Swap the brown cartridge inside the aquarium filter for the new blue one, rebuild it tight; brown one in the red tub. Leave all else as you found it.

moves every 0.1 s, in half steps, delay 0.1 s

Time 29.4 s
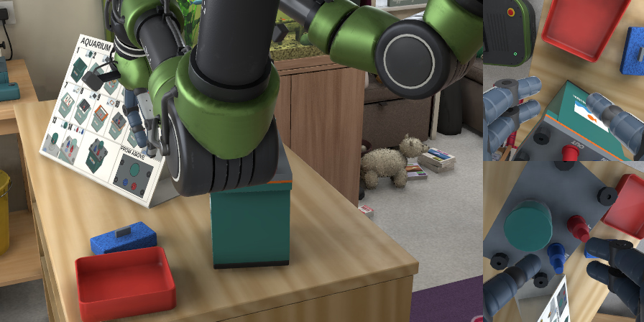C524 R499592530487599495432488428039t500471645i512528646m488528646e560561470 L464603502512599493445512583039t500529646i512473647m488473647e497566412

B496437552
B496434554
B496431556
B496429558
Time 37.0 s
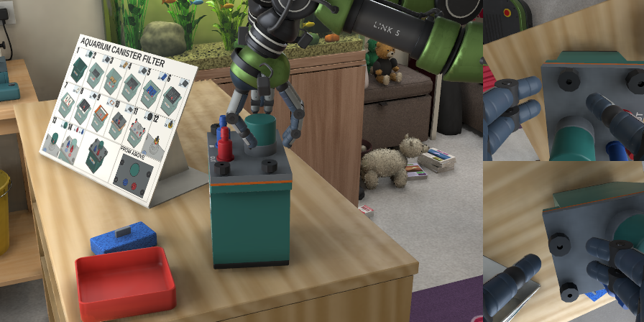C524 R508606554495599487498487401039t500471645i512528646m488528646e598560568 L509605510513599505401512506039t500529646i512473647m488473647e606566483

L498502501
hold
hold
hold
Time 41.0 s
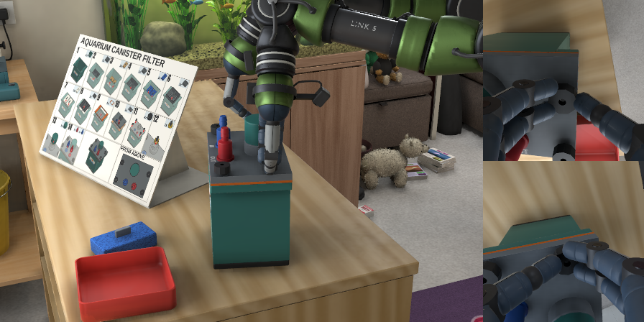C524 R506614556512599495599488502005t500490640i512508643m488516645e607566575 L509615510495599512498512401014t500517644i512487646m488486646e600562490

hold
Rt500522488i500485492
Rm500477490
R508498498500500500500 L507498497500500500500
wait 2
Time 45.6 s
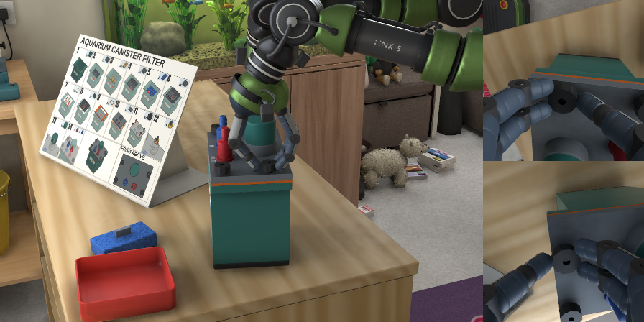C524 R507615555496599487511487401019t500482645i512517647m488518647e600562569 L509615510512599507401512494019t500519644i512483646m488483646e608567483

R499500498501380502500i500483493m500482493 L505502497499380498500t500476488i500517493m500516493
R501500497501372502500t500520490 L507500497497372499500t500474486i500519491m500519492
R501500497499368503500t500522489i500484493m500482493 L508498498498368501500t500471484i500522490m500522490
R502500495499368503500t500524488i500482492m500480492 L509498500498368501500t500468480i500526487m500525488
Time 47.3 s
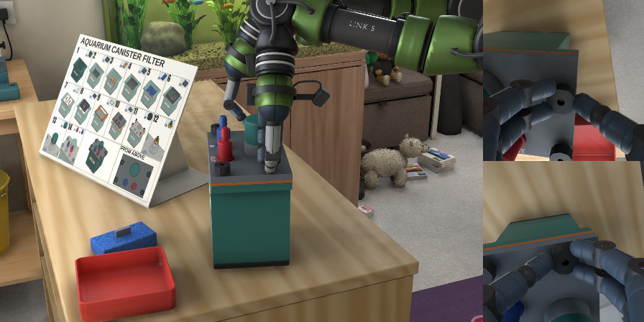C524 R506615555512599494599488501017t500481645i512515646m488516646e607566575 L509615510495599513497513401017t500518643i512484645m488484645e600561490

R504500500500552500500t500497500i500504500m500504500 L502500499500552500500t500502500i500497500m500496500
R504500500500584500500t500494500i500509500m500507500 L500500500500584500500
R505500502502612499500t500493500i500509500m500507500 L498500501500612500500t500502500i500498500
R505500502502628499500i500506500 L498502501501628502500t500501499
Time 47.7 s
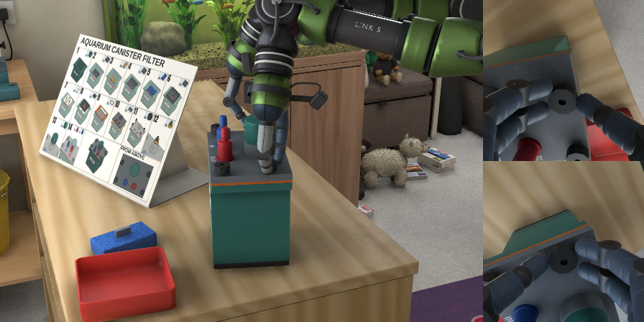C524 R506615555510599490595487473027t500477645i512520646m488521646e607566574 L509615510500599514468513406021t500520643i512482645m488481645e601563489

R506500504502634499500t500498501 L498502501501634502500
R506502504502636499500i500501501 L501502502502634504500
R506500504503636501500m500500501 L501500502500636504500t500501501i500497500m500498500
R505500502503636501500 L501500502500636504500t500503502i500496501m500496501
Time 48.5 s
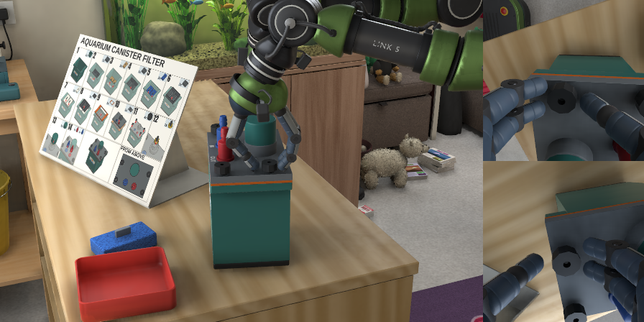C524 R507615555495599488497488401034t500474646i512525647m488525647e599561569 L508616511513599505401512508029t500524644i512477646m488477646e608567483

R502496499 Lt500502501m500499500
hold
Rt500505500i500495500m500495500 Lt500497500i500503500m500504500
Ri500494500m500494500 L504500500500498500500t500496500i500509500
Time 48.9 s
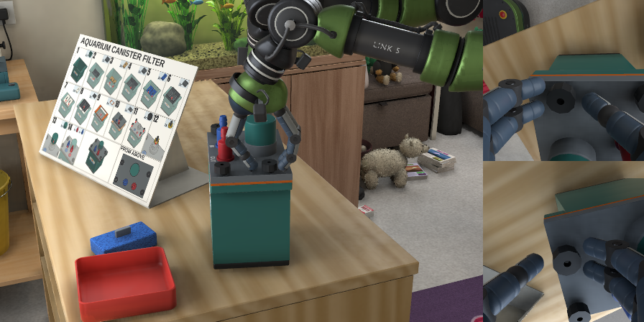C524 R507615555495599488495487401033t500474646i512525647m488524647e598561569 L508615511513599505401512510031t500525645i512476646m488476646e608567483

R500498500501498502500t500506500m500494500 Li500504500
R501498502501494502500t500506500i500494500m500494500 L504502500500492500500t500496500i500504500m500504500
R503500501501486502500t500505500i500494500m500495500 L504502500498488501500t500496500i500504500m500504500
R503500501500474500500t500510496i500491497m500491497 L504500500498476501500t500496500m500504500
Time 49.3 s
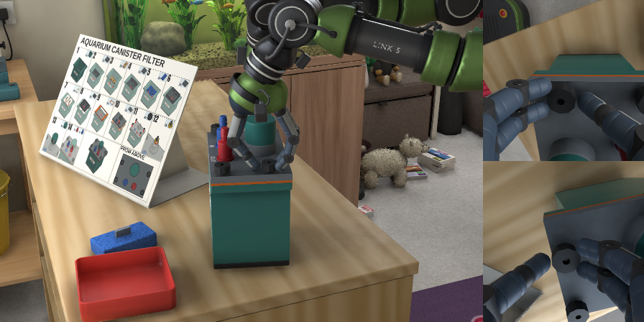C524 R507615555494599488497488401021t500481646i512519647m488518647e598561569 L508615511513599505401512507022t500520645i512481646m488481646e608567483

R503502501500458500500t500519491i500484493m500484493 L504500500500460500500t500500501i500501500m500500501
R503502501500430500500 L506500499499430498500t500486494i500511496m500511496
R500500500498402501500i500486495m500485494 L505500497499402498500t500472485i500521490m500522490
R502500499499382503500t500520491i500484494m500482493 L505500497499382498500t500468481i500525488m500525488
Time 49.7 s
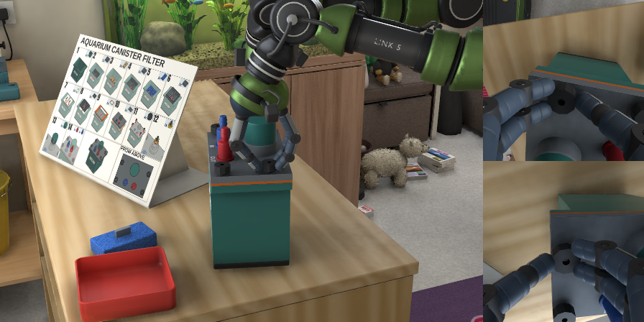C524 R507615555499599486530487405014t500484644i512515646m488515646e601563570 L509616510511599509404513475015t500517644i512485646m488485646e608566484

R501500497499372503500t500522489i500482493m500481492 L508498498498372501500t500471484i500521490m500521490
R501500497502370504500 L508498498498368501500i500522490m500522490
R503500496501368502500i500483493 L509498500498366501500m500523490
R503500496499368503500t500522490 L509498500497366499500
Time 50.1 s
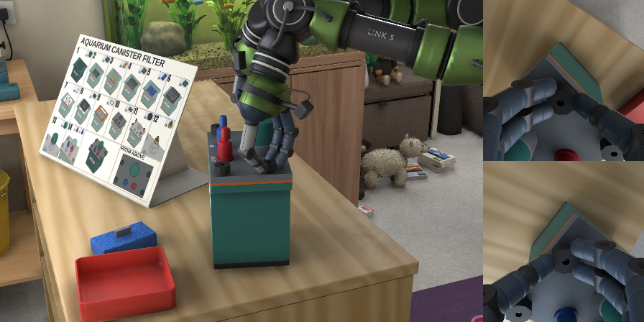C524 R506615555507599488579487440014t500484644i512515646m488515646e605565572 L509616510504599514436514424013t500516644i512486645m488485646e606565486

R503498496499374503500 L509498500497374499500
R503500496499408503500t500521490i500484494m500483493 L506498499497408499500
R504500498499448503500 L506498499
hold
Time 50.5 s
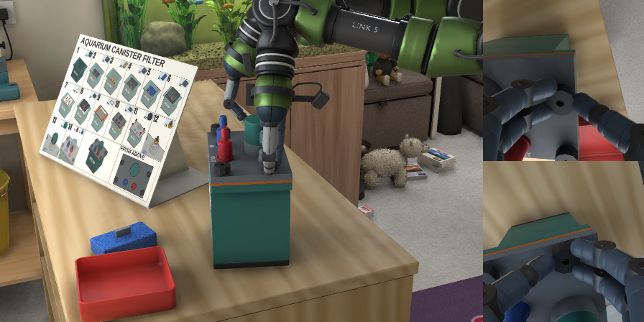C524 R506615554513599494599487500014t500484644i512515646m488515646e607566575 L509616510496599513495513401013t500516643i512486645m488485646e600562490

Lt500475487i500520491m500521491
Rt500520491i500485494 L504498500500498500500t500480491i500516493m500517493
Rm500484493 Lt500482492i500515494m500515494
Rt500519491
Lt500481492
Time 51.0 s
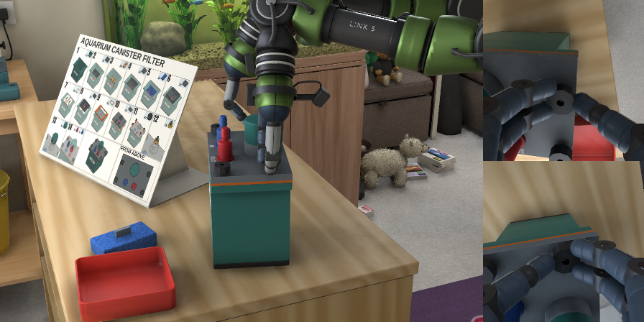C524 R506615554512599494599488503014t500484644i512515646m488515646e607566575 L509616510495599513498513401014t500516644i512485646m488485646e600561490

hold
hold
L504496498
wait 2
Rt500515494i500489496m500488496 L504496500500502500500t500486495i500511496m500511496
R506500499500506500500t500505499i500496499m500496499 L504496500500506500500t500495499i500504499m500504499
R505500502500518500500t500499500i500501500m500501500 L504496498498518501500t500501500i500499500m500499500
R505500502500536500500t500498500i500502500m500502500 L504498498498536501500t500502500i500498500m500498500
R505500502500568500500t500497500i500503500m500503500 L502498499500568500500t500503499i500497499m500497499
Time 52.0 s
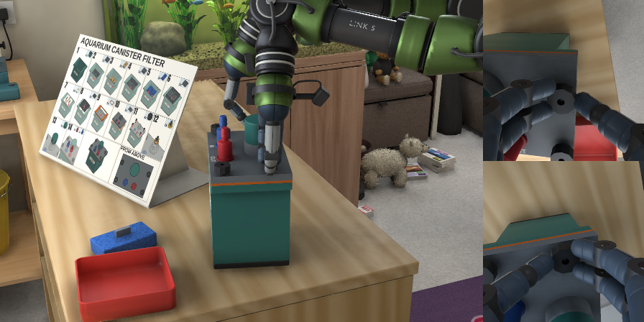C524 R506615555512599494599487498017t500482645i512516646m488516647e607566575 L509615510496599513493513401017t500518645i512483646m488483646e600562490

R507502501500598500500t500497500i500505500m500504500 L501500502501598502500t500504499i500497499m500496499
R507502501500620500500t500493500i500509500m500508500 L500500500501622502500t500507500i500493500m500493500
R505500502503630501500t500492500i500507500 L500502500501632502500t500506501
R505500502503634501500t500495500m500505500 L498500501501634502500
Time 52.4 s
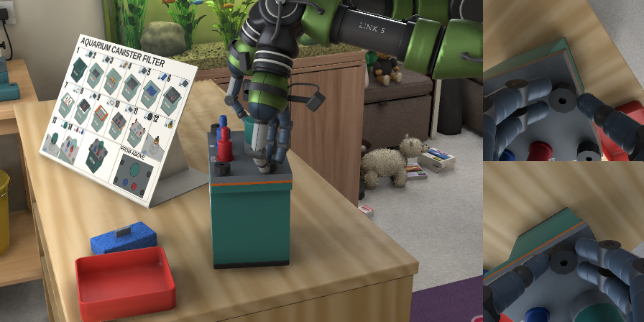C524 R507615555508599487585486449028t500477645i512522646m488522647e606566573 L509615510503599514445513418027t500523644i512479646m488478646e605565487

R505500502502636499500t500499500 L499502503501636502500
R505500502502638499500 L499500503501636502500
R505500502502630499500 L501500502500628504500
R503498501503594501500 L501500502500594504500
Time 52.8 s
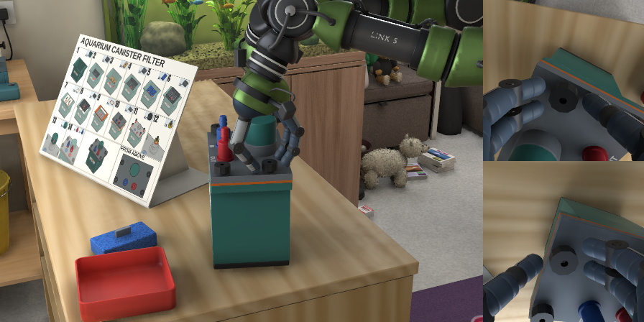C524 R507615555498599485528486405034t500474645i512525646m488525647e601563570 L509615511513599508404514477033t500526645i512476646m488475646e607566484

R503498501503554501500
L502500499501522502500
hold
hold
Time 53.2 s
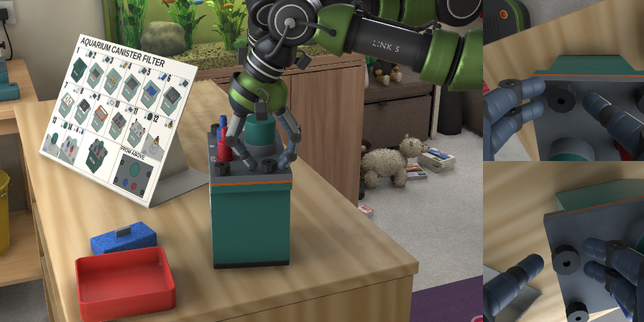C524 R507615555494599488496488401034t500474645i512525646m488525647e599561569 L508615511513599504401512509033t500526645i512476646m488475646e608567483

R503498501
hold
hold
hold
R504502500 L505502502
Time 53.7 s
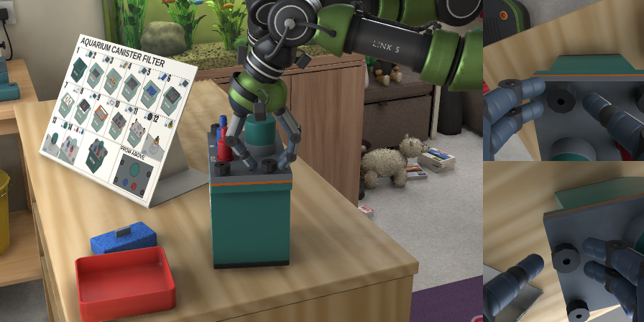C524 R507615555494599488496487401034t500474645i512525646m488525647e599561569 L508615510513599504401512509033t500526645i512476646m488475646e608567483

hold
hold
Rt500507500i500492500m500492500 L504502500500498500500t500493500i500507500m500508500
R504500500500498500500t500504499i500497499m500496499 Lt500497500i500503500m500503500
R505500502500494500500t500518494i500486496m500485496 L504502500500494500500t500482494i500514496m500514496
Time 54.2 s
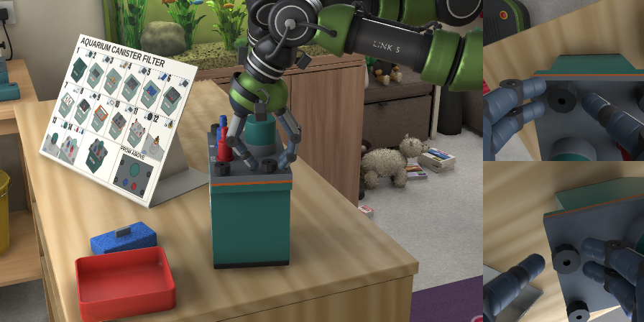C524 R507615555494599488496487401026t500478645i512521646m488521647e599561569 L509615511513599505401513509025t500522645i512479646m488479646e608567483

R505502502500486500500t500504500i500496500m500495500 L504502500500488500500t500496500i500504500m500504500
R504502503500474500500t500501502m500501501 L504502500500476500500t500498501i500503501m500503501
R504502503500460500500t500503500i500498500m500496499 L504500500500460500500t500494498i500504499m500504499
R501502502500430500500t500521489i500484493m500482492 L506502499500430500500t500477488i500518492m500518492
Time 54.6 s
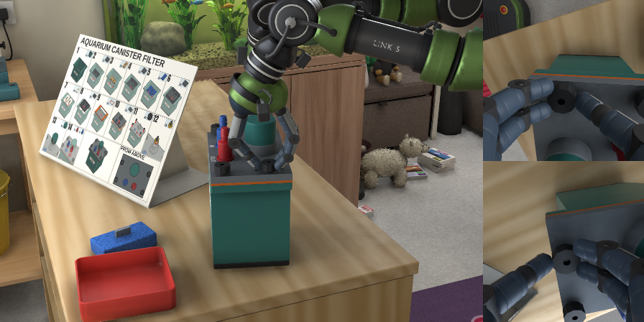C524 R507615555495599487507487401018t500482645i512517646m488519646e600562569 L509615510513599506401513498018t500518645i512483646m488483646e608567483

R500502500500402500500t500534477i500472485m500470485 L506502499500402500500t500464476i500528485m500529485
R500502500501380502500t500533478 L507500497497380499500m500527486
R501500497501372502500i500474486m500470485 L510498497497372499500t500465477i500528485m500529485
R503498496500368504500t500532479i500472486m500469484 L511498499498368501500t500465477i500529485m500530484
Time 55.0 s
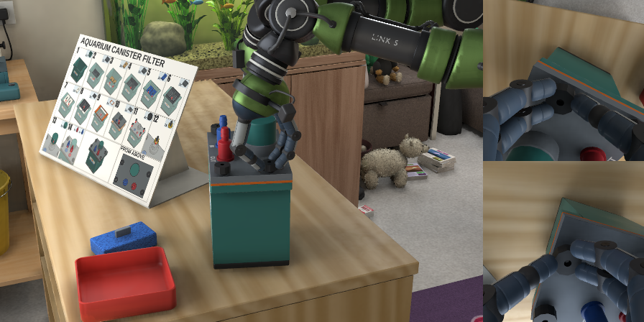C524 R506615555504599486560486421012t500486642i512515644m488517645e604565571 L509616510508599512418514444013t500515642i512485645m488485645e607566486

R505498496500368504500 L511498499498368501500i500530485
R505498496500366504500t500533478 L511498499498366501500
R503500496500374504500 L509498500497374499500
R503500496500408504500 L506498499497406499500
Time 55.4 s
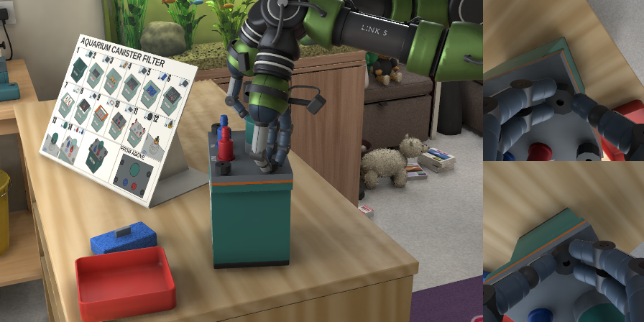C524 R506615555512599492597487480012t500485642i512513644m488515645e607566574 L509616510498599514475513404012t500515642i512485645m488485645e602563489

R504500498499446503500
R504500498
Lt500466478i500529485
hold
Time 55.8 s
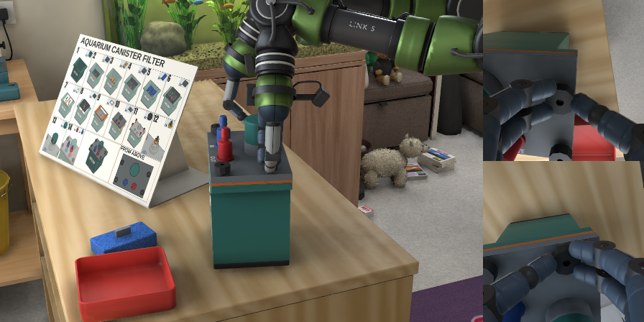C524 R506615555513599494599488503012t500485642i512513644m488516645e607566575 L509616510495599513498513401012t500515642i512485645m488485645e600561490

hold
R507500501501502502500t500518491i500486494m500484494 L506498499500502500500t500481491i500515494m500516494
R507500501501506502500t500499500i500499500m500499500 L506498499500506500500t500499500i500501500m500501500
R507500501501518502500t500499500i500501500m500501500 L505498497500518500500t500501500i500499500m500499500
R505500502500536500500t500498500i500503500m500503500 L504500498498536501500t500502500i500498500m500498500
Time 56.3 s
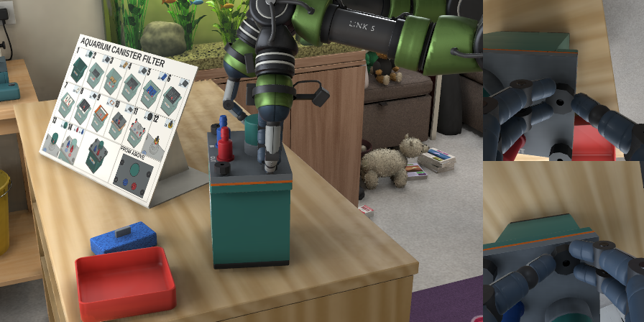C524 R506615555512599494599488501015t500483643i512514645m488516645e608566575 L509615510496599513497513401015t500516643i512484646m488484646e600562490

R505502502500568500500t500498500i500504500m500504500 L502500499500568500500t500503499i500497499m500497499
R506502504500600500500i500504500 L501500502501600502500i500497499m500497499
R505502502500622500500t500499499i500503500m500503500 L499500503501622502500t500503500
R505500502502632499500 L498502501499632503500
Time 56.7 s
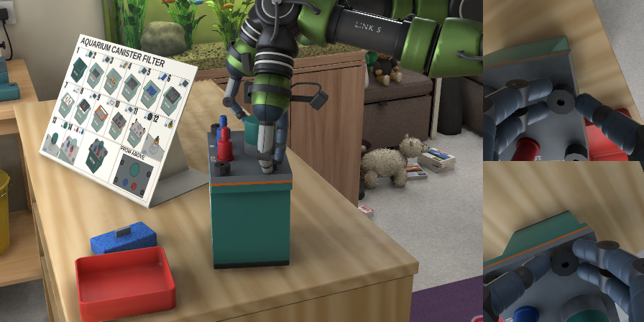C524 R507615555510599490593487465022t500480643i512518645m488520645e607566574 L509615510501599514460514409022t500520643i512481645m488480645e604564488

R504498500502634499500i500502500m500501500 L498500501499636503500
R504500500502636499500t500497502i500504501m500502501 L499502503499636503500
R504498500503636501500i500504501m500502501 L499500503502636504500
R507498501503630501500t500497502i500504501m500502501 L499500503502628504500t500501501i500498501m500498501
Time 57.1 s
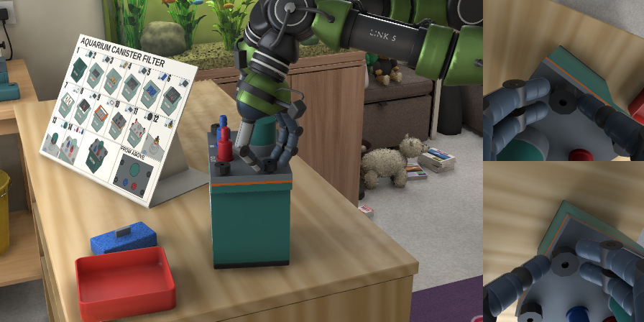C524 R507615555501599485545486412025t500478643i512520645m488522646e603563570 L509615511510599510409514460024t500521643i512480645m488479645e607566485

R505496502503594501500t500497501i500503501m500502500 L501500502502594504500
R505498502502554499500m500502501
Rt500498501i500502501 L502500499501522502500t500502501i500498501m500498501
Lt500503501i500497501
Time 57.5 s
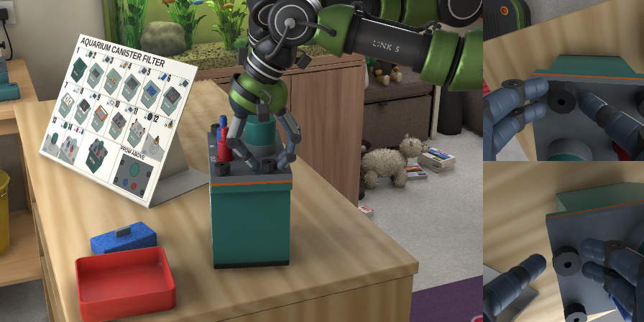C524 R507615555494599488497488401031t500475645i512524646m488524646e599561569 L508615511513599505401513508027t500522644i512478646m488478646e608567483

Lm500498501
Rt500499500 Lt500503501
hold
Li500499500m500499500
Rt500504500i500496500m500495500 Lt500497500i500504500m500504500
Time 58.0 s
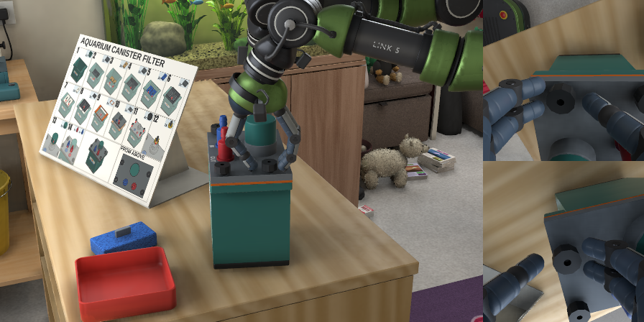C524 R507615555494599488496487401034t500474645i512525647m488525647e599561569 L508615510513599505401512509033t500526645i512476646m488476647e608567483

Rt500510500i500495500m500494500 L505500502500498500500t500490500i500505500m500505500
R503500501501498502500t500507500i500495500 Lt500496500m500505500
R503500501500494500500t500505500i500495500m500494500 L505500502500494500500t500496500i500505500m500505500
R504502500500486500500t500503500i500495500m500495500 L504502500500488500500t500497500i500505500m500505500
R504502500500474500500t500503499i500498499m500497499 L504502498498476501500t500498500i500502500m500501500
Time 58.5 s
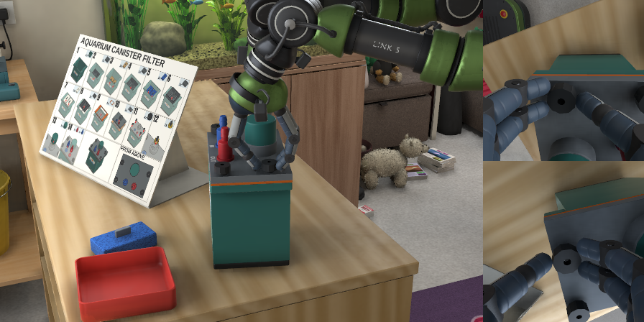C524 R507615555494599488497487401020t500482645i512519647m488519647e599561569 L509615511513599505401513508021t500520645i512481646m488481647e608567483

R503502501500460500500t500512495i500492497m500490496 L504502498498460501500t500489496i500508497m500508497
R500502500501430502500t500513494i500491496m500489495 L505502497500430500500t500477488i500518492m500518492
R500502500501402502500t500514494i500490496m500488495 L505500497500402500500t500470483i500523489m500525488
R499500498499380503500t500517492i500488495m500485494 L507500497500380500500t500473485i500521491m500522490
